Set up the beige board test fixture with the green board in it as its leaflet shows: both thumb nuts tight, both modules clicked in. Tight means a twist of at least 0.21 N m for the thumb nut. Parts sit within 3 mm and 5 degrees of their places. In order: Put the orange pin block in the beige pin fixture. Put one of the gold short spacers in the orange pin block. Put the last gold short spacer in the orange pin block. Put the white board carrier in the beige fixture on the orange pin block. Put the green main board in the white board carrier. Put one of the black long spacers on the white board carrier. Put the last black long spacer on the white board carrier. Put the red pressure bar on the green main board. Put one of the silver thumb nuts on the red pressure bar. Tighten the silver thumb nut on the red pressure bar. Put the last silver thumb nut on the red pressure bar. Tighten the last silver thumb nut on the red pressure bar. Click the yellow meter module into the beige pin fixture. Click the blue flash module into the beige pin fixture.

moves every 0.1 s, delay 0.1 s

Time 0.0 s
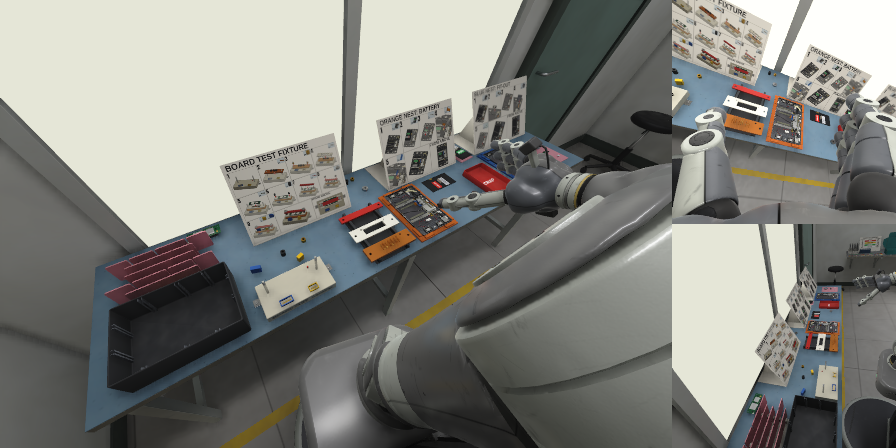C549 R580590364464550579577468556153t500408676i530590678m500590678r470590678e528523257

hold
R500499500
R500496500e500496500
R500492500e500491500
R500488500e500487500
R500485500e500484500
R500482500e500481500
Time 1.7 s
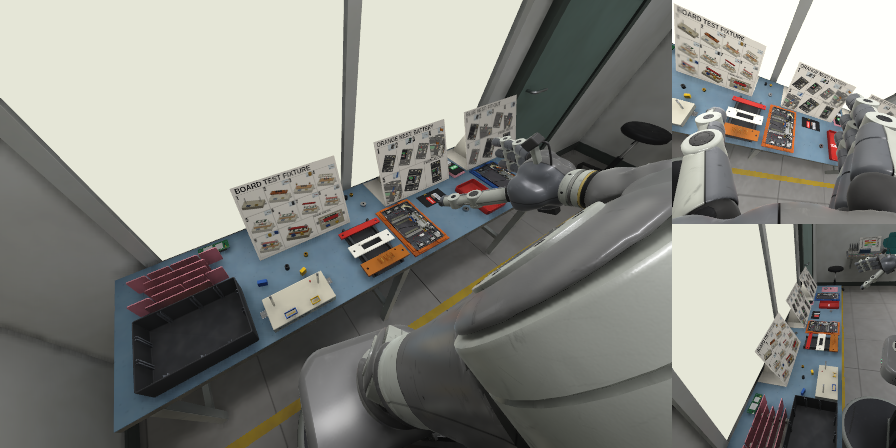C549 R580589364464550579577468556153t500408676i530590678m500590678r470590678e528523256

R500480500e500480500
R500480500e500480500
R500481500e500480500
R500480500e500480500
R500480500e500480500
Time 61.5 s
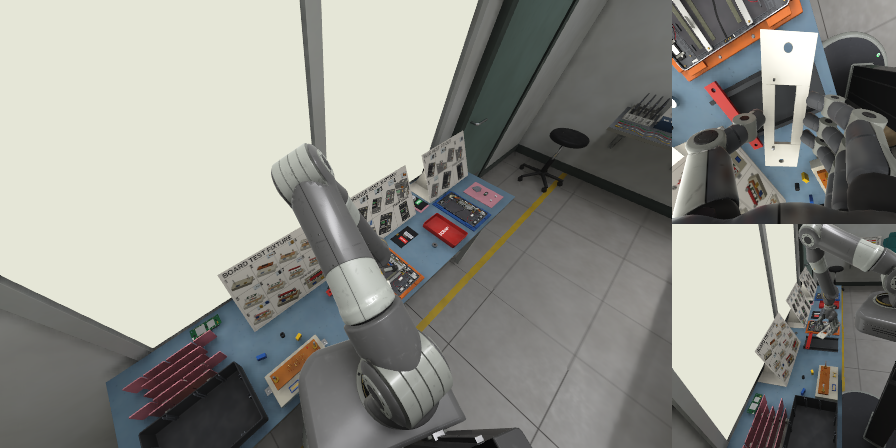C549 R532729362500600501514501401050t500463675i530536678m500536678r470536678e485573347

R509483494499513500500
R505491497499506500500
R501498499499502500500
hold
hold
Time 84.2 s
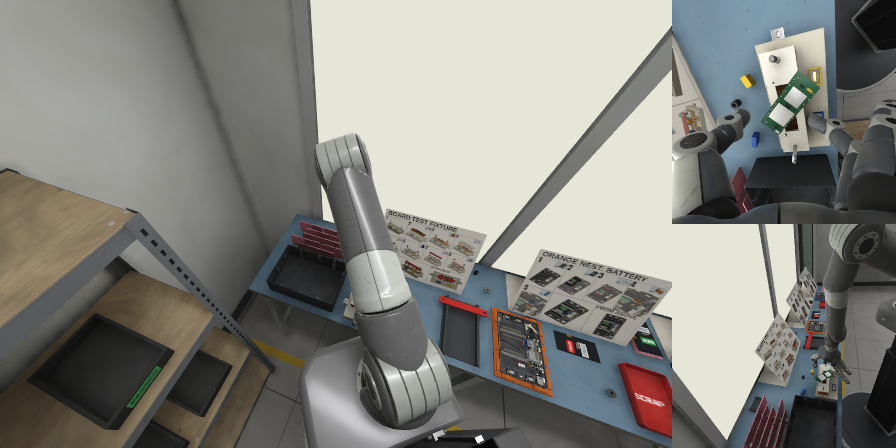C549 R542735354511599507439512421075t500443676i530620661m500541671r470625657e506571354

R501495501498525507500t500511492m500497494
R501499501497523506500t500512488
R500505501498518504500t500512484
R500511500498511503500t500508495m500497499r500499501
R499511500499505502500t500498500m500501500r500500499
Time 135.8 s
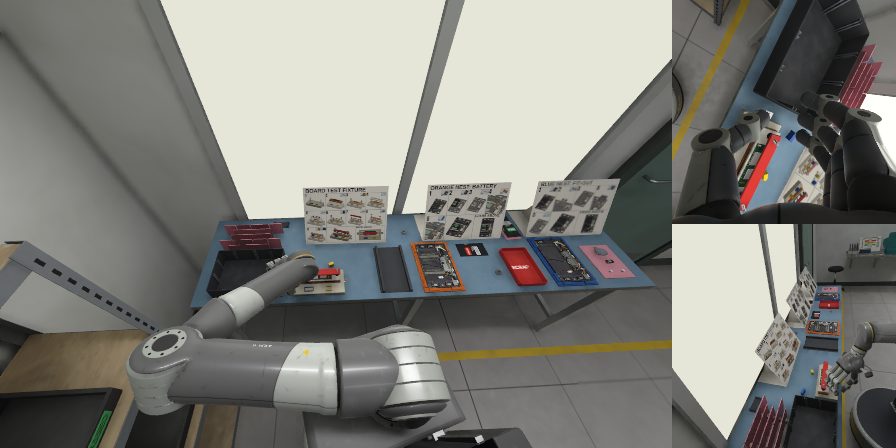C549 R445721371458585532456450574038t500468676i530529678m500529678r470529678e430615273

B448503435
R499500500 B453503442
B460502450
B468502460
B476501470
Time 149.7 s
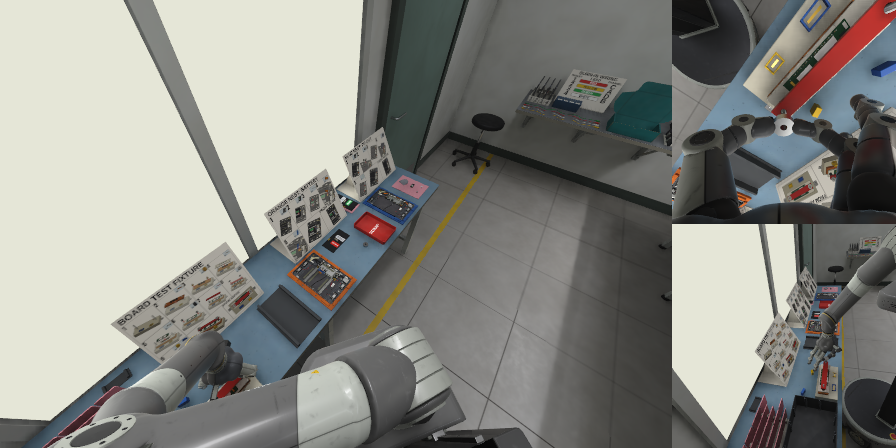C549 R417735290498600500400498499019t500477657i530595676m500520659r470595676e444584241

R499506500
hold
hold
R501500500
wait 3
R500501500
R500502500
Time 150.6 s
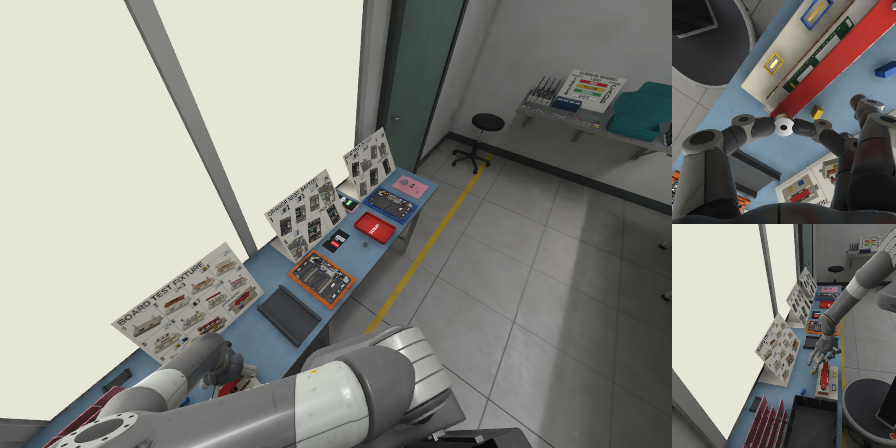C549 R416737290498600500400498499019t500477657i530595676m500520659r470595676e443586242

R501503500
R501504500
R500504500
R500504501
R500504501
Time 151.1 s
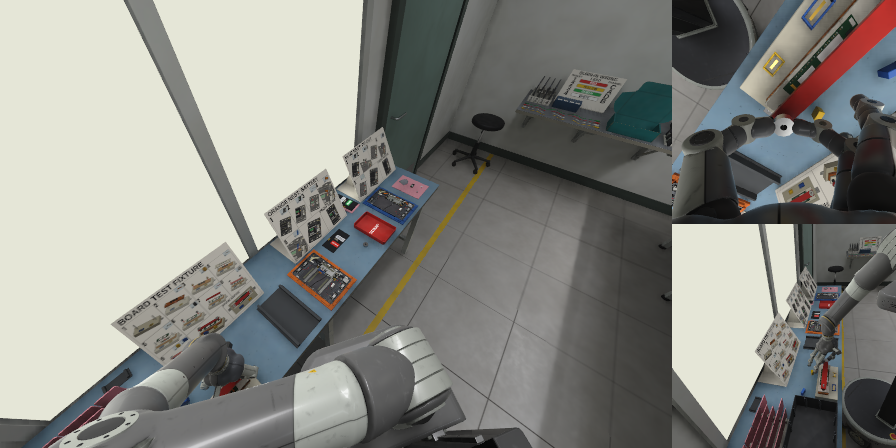C549 R416739290498600500400498499019t500477657i530595676m500520659r470595676e442587242

R500504500
R500503500
R500502500
hold
hold
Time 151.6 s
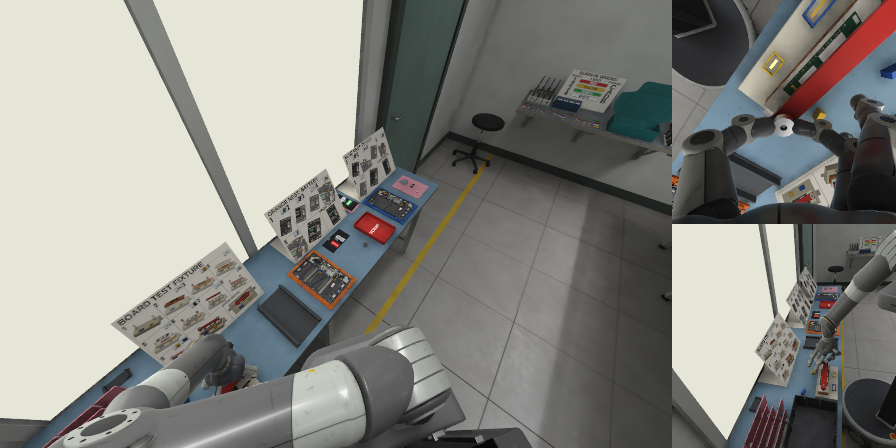C549 R416741290498600500400498499019t500477656i530595676m500520659r470595676e441589243

R500502500500521500500t500516492m500474484e501507490
R500502500499542500500m500473484
R500502500499549500500e502512485
R500502500499550500500
R500502499499550500500
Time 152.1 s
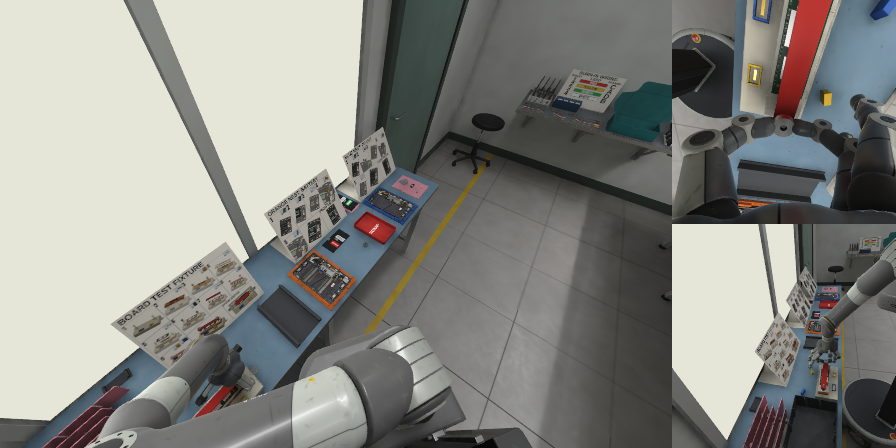C549 R416741290498600500417499556019t500477656i530595676m500519658r470595676e442592238

R500502499499549500500e502511487
R500501500499549500500
R500502499499550499500e502512489
R500502499499550500500
R500502499499549500500e503511489
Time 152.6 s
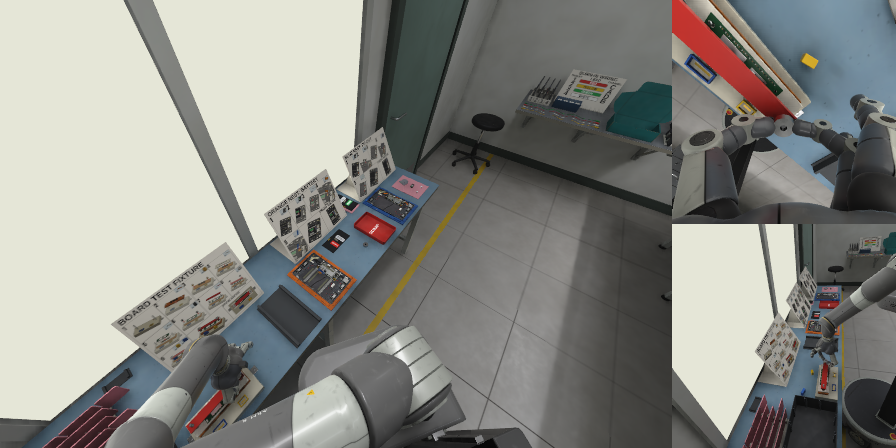C549 R416741290499600500498500600019t500477656i530595676m500519658r470595676e443597231

R499502499499549500500
R499502499499548500500
R499502499499545500500e499501501
R499501499499543500500
R499502499499545500500
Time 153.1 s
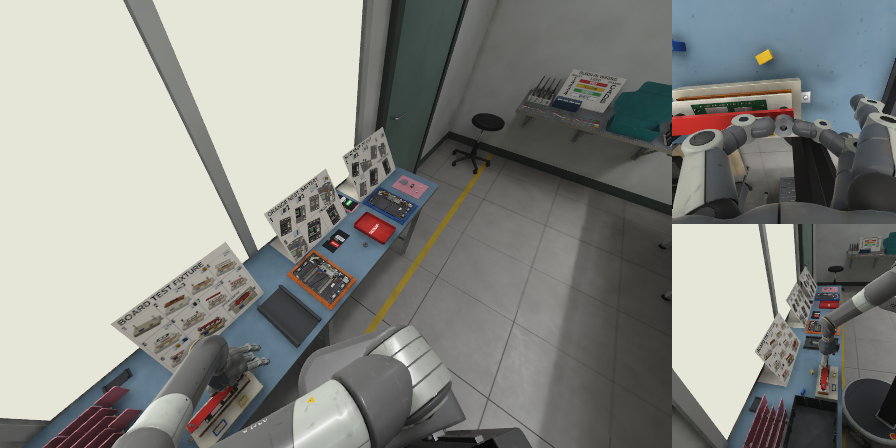C549 R416742290498600500578501563019t500477656i530595676m500519658r470595676e444600228

R499502499499546500500
R499501500499546500500e498499505
R499501500499545500500e498495506
R499501500499544500500
R499501500499543500500
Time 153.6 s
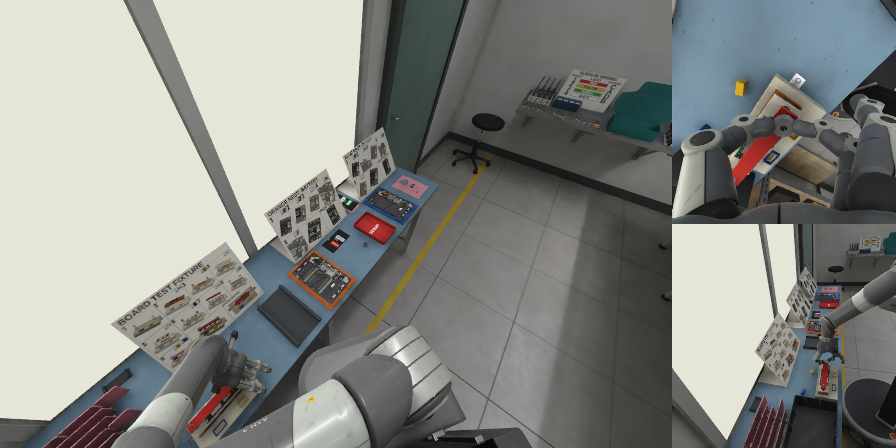C549 R416741290498600500598502481019t500477657i530595676m500519658r470595676e444600228

R499501500499543500500e500502499
R500501500500543500500e499496504
R500501501500543500500
R500501501499531500500
R500501500500513500500
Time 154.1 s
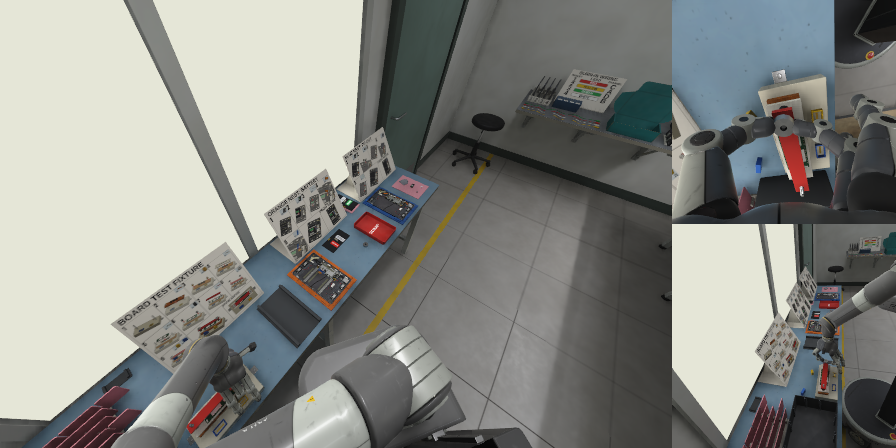C549 R416741290498600500554501416019t500477657i530595676m500519658r470595676e444600228

R500501501500503500500
hold
R500500500 B500500500
hold
hold
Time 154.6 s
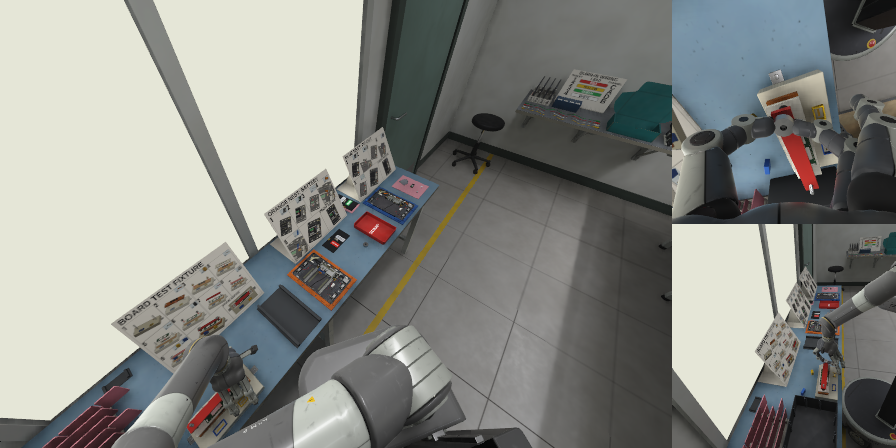C549 R417741290498600500549501413019t500477657i530595676m500519658r470595676e444600228

hold
hold
R500501501500502500500t500509496m500484493e499498503
R500502501500503500500t500501500m500498500e497496508
R500501501500497499500t500499500m500501500e496492512
R500500501500488498500t500497500m500501500e496489514
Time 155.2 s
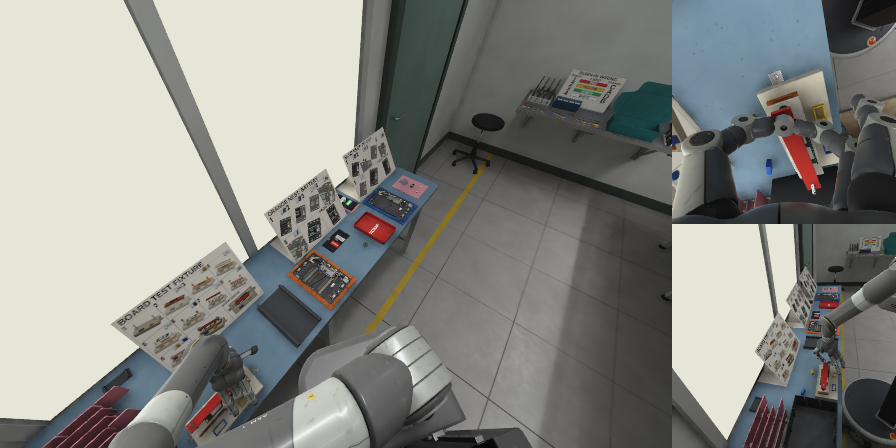C549 R416741290498600500547501412021t500476657i530595676m500521659r470595676e444599230

R501500501501472499500t500496500m500502500e495483523
R500500501501458500500t500492501i500507497m500506500r500507497
R500499501500452500500t500491502i500518490m500508501r500518490
R500499500500451500500t500495501i500520488m500508501r500520489
R500499500500452500500i500518488m500503501r500517488
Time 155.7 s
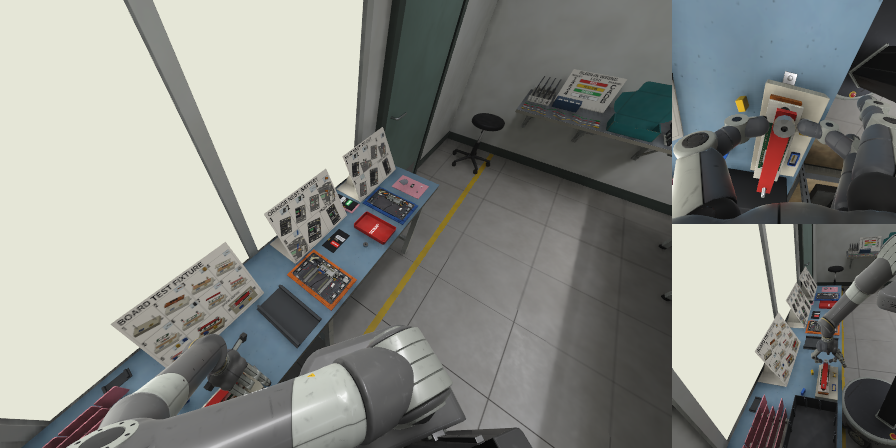C549 R417741290500600500593500462037t500468658i530606670m500528659r470607670e442590240

R501500500500452500500i500512491r500512490
R500500500500452500500i500509493r500509493
R500500500500452500500r500506495
R500499499500452500500r500503498
R501500500500452500500i500501499
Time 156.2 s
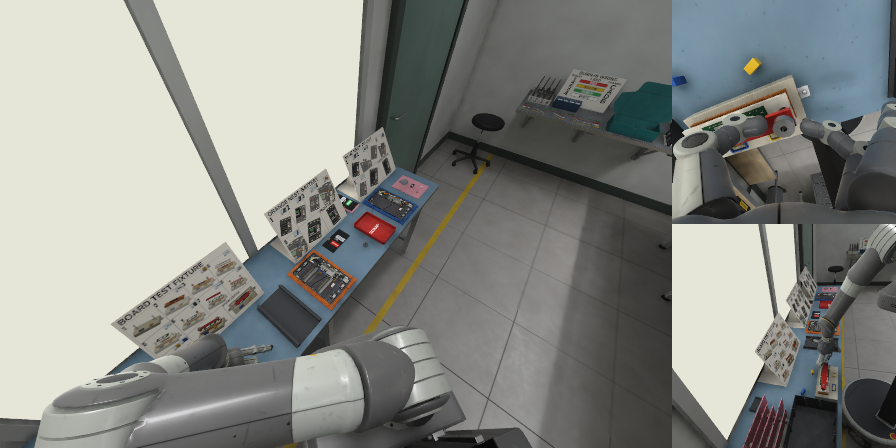C549 R416741290500600500585500553040t500467658i530624658m500530660r470624658e440584252

R500500500500452500500
R500500500500452499500
R500499500500452499500
R500499500499452500500
R501500500499453500500
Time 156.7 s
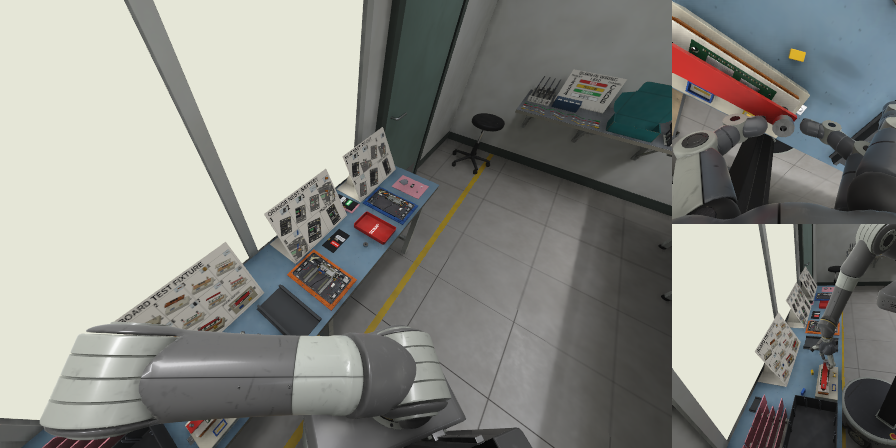C549 R416741290500600501505499600040t500467658i530624657m500530660r470625657e440579265

R501500501500453500500
R500500500500452500500
R500500500500452500500
R501500501500453500500
R501500500500456500500
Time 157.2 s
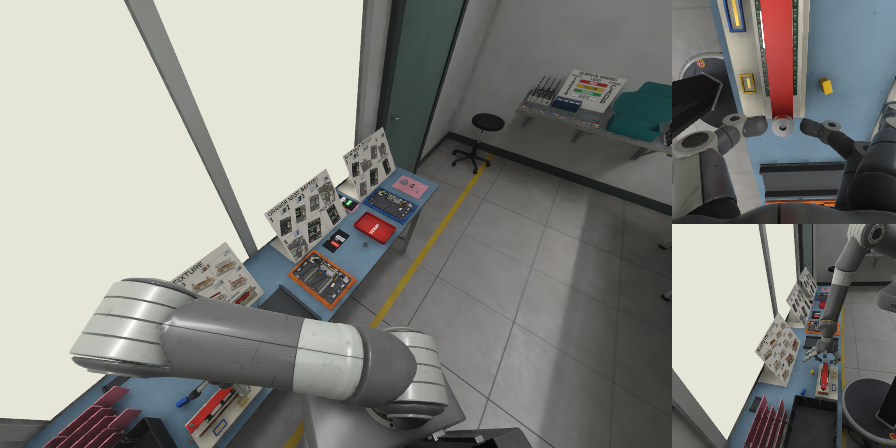C549 R416741290500600500422499563040t500467658i530624657m500530660r470625657e441577277

R500500499500473499500
R500500500
hold
R501500500499501500500t500505500m500496500
Rt500513500m500488500
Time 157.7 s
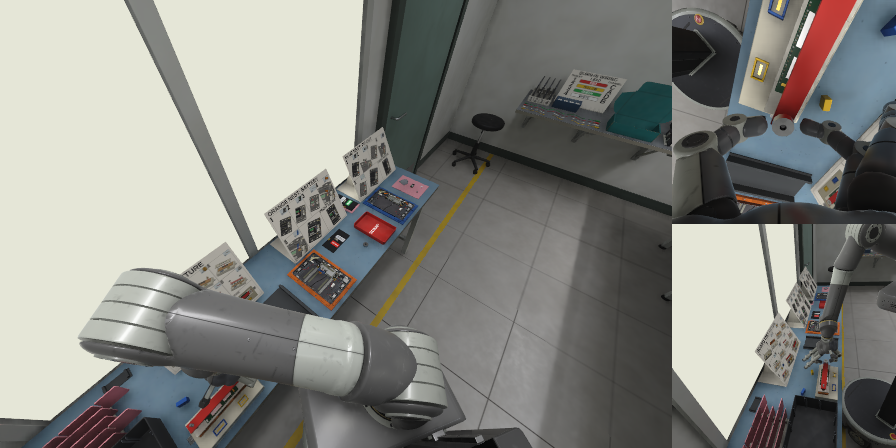C549 R417741290500600500406500533040t500467658i530624657m500530660r470625657e441577280

Rm500488500
Rt500510500m500495500
Rt500496499m500499499
Rt500502496i500497503m500488493r500498502
Rt500509492i500493506m500476486r500495505
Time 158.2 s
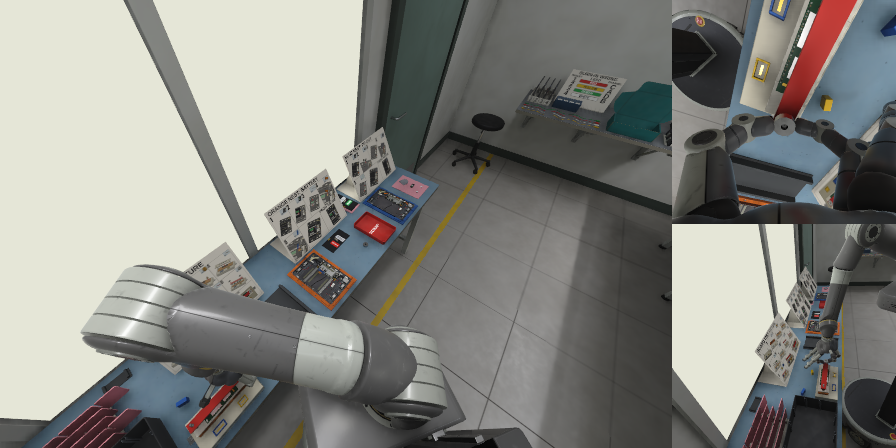C549 R417741290500600500406500534024t500475658i530624657m500522661r470625657e441577281

Rt500516490i500493506m500471482r500491507
Ri500492506m500474484r500492507
Rt500518491i500492506m500472483r500492506
R501498500500504500500i500492506r500492506
R501498500500521500500i500492505r500492505
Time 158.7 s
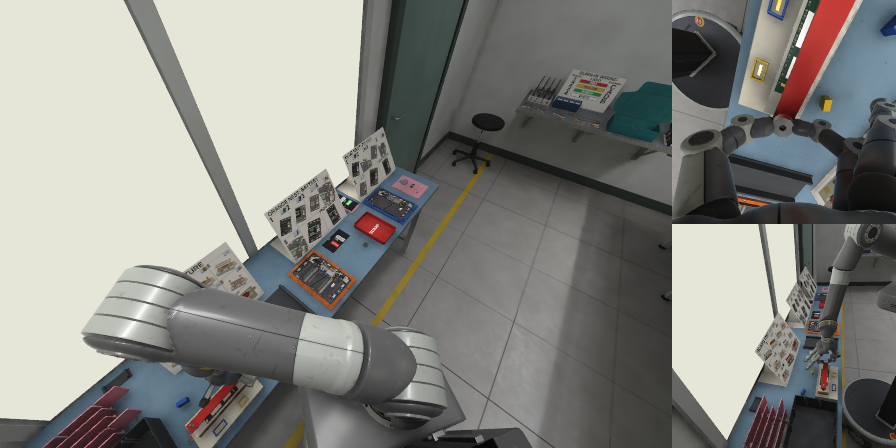C549 R417742290500600500406500535019t500476657i530613666m500519659r470613666e441577281

R501499500500540500500i500492505m500471483r500493505e498500484
R501499500500549500500i500493504r500494504
R500499500500550500500i500493504
R500499500500549500500i500494503r500501499
R500499500500548500500t500517491i500495502r500501499
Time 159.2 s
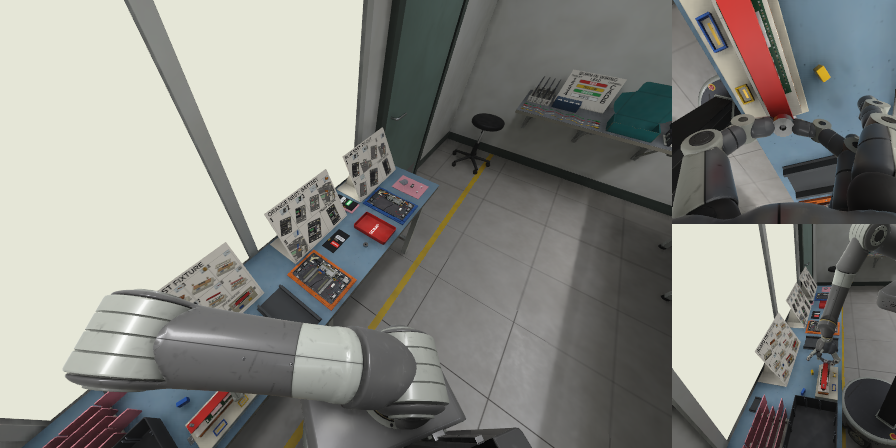C549 R417742290500600499461501592019t500477657i530602673m500519659r470604673e440578274

R500499500500548500500i500496502m500472483r500500499
R500499500500549500500t500516491i500496502r500497501
R499499500500549500500r500495502
R499499500500549500500m500473484r500493503
R499499500500549500500r500493503
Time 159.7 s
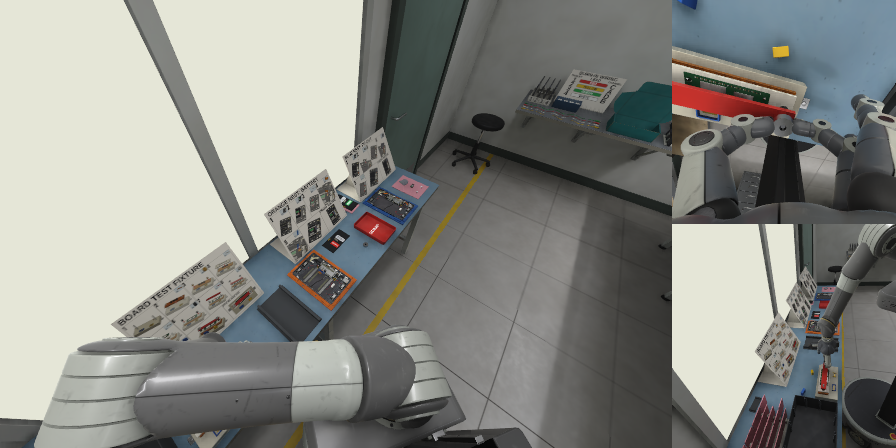C549 R417742290500600499553500585019t500477657i530596676m500519659r470601673e440581261

R499499500500548500500
R499499501500548500500e502512471
R499499501500549500500
R499499501501549499500
R499499501500549499500
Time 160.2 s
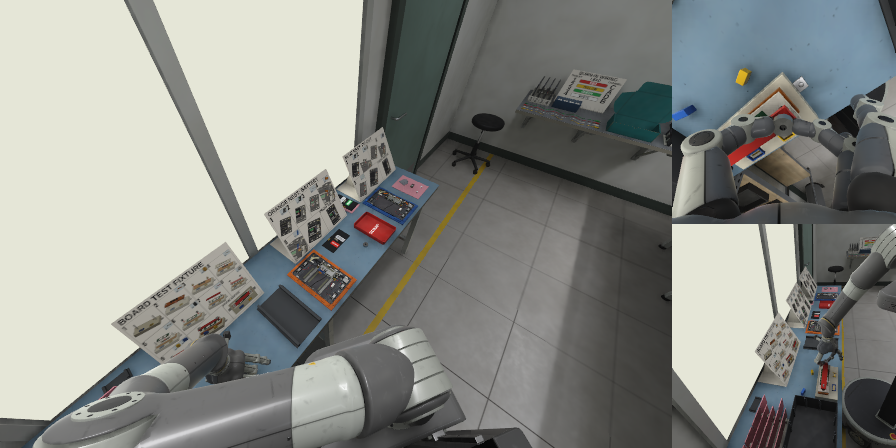C549 R417742290500600500600500505019t500477657i530595676m500519659r470595676e441587247

R499499502500549500500
R499499502500549500500
R500499502501549500500
R500499502501545500500e503511485
R500499502500527500500t500515492i500499500m500473484r500499501
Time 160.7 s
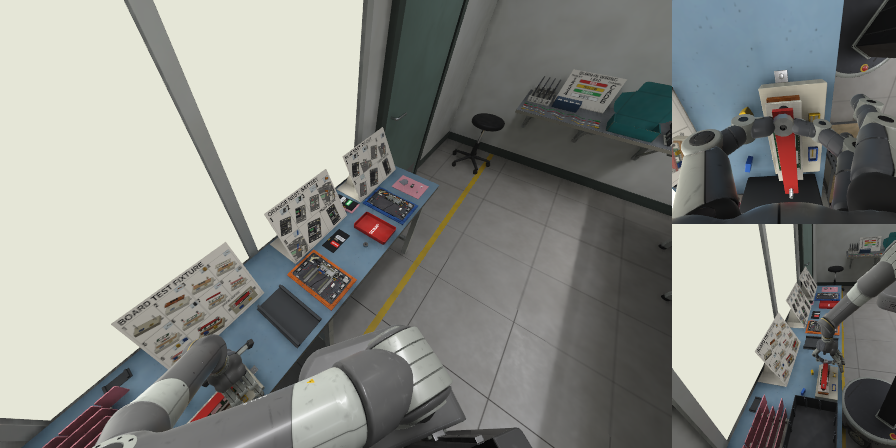C549 R417742290500600500561500421019t500477657i530595676m500519660r470595676e442593237

R500499502500509500500
hold
hold
R500500500500500500500
hold
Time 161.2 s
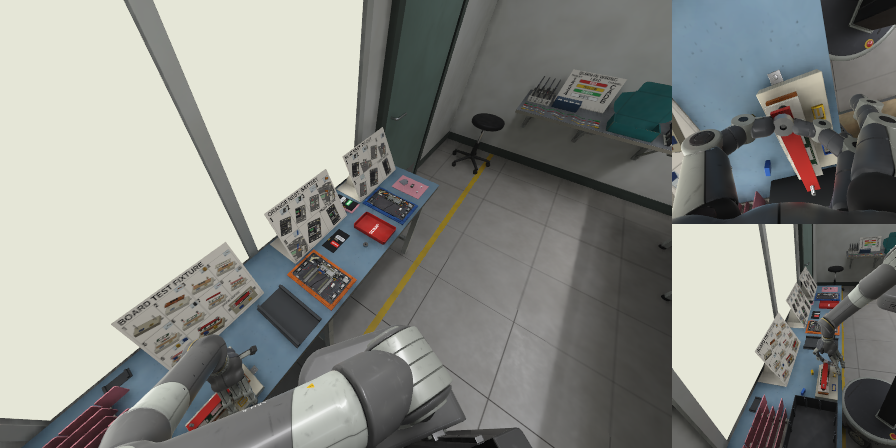C549 R416742290500600500547500412019t500477657i530594676m500519660r470595677e442595235

hold
hold
R500499501501500500500t500513494m500477487
R501499502t500505498m500489496
R501499502500495499500t500499500m500499500
R500500502500487499500t500498500m500501500
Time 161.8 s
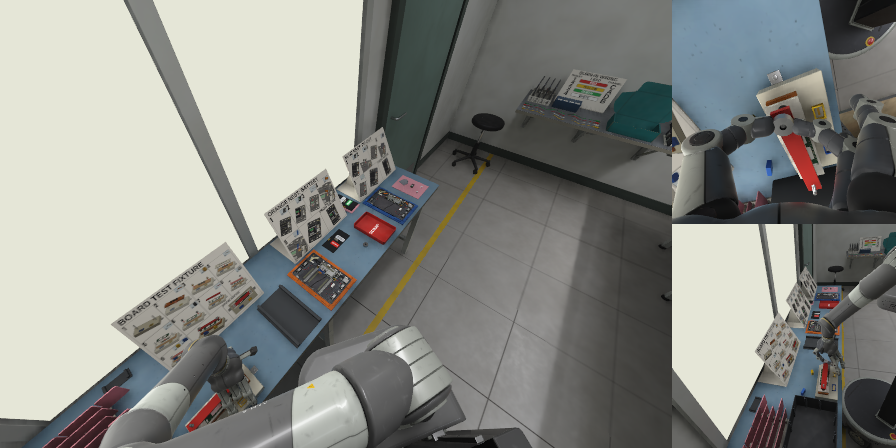C549 R416742290499600500546500411020t500476657i530594676m500519660r470594677e443594235

R501500502500471500500t500497499m500502499
R501500502501456500500t500496499m500502499
R501501502501450500500t500492500i500513494m500509499r500513493e497492515
R501500501500451500500t500494500i500517491m500509499r500519490
R501500500500451500500t500496501i500520487r500519489
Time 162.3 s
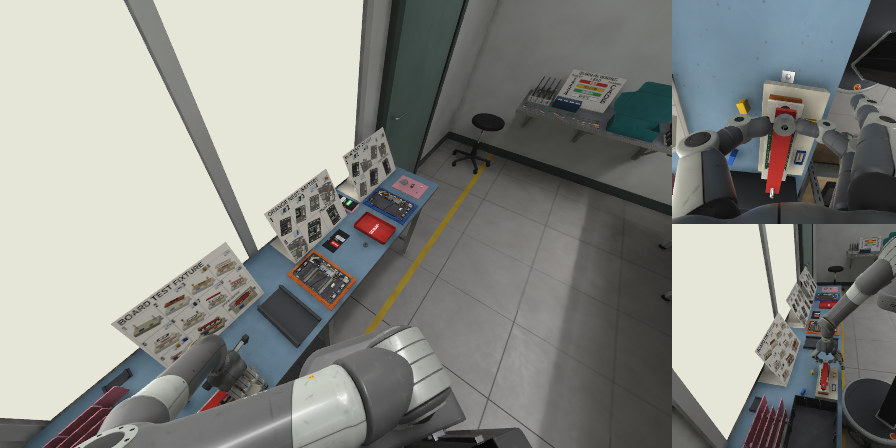C549 R416742290500600500589500453031t500471657i530598675m500525660r470597675e441591240

R501500500500451500500t500499501i500517488m500502500r500514490
R501500500500452500500i500513490m500499501r500511491e498491518
R500499500500452500500i500508494r500509492
R500499499500451500500m500499500
R500499500500452500500i500503497
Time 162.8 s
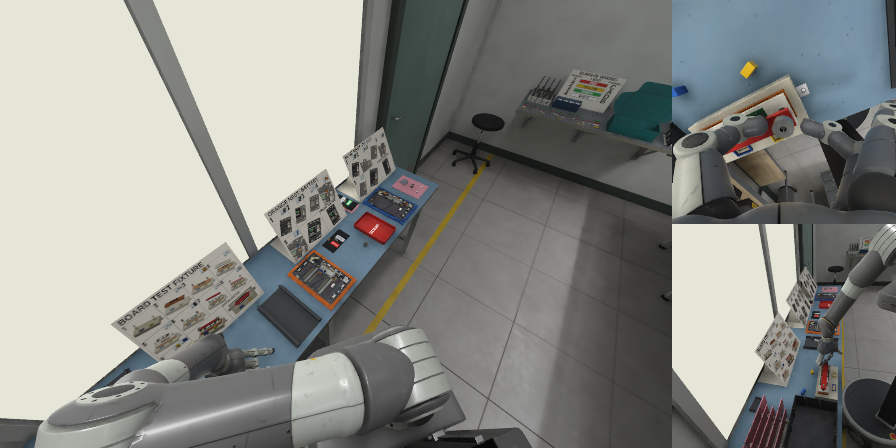C549 R417742290500600500589500546040t500468658i530622660m500531660r470621661e440585250

R501500501500452499500r500504496
R500500500499452500500i500501499
R500500500499452500500r500505496
R501499501500452500500r500503497
R501499500500452500500r500503497
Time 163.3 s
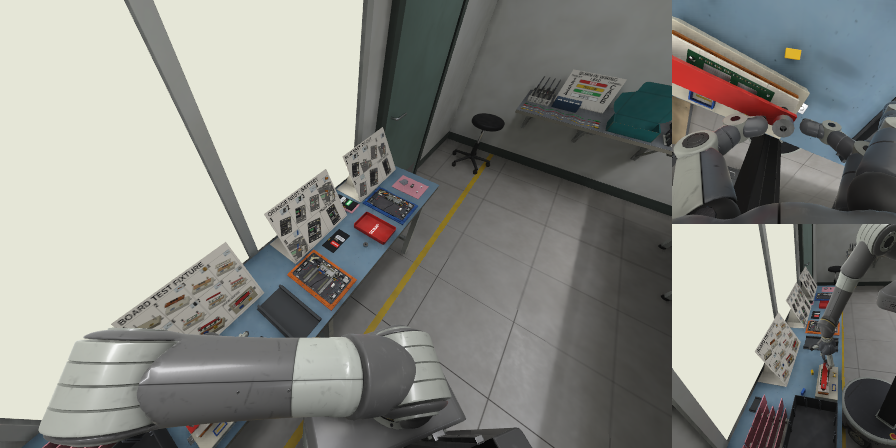C549 R417742290500600500514500599039t500468658i530625657m500530660r470622659e440580265

R501500499500452500500r500501499
R500500500500452500500
R500500501500453500500
R500500500499453500500
R500500500500456500500
